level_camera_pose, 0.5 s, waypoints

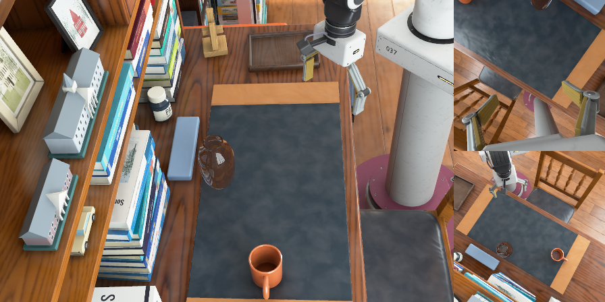R 139 979 981, -7 100 -7, -64 1 77, 144. Camera 1143, -8 76 65, 99 10 0
R535745495493600493436501577144

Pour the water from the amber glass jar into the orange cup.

R505750488452580464444503583144
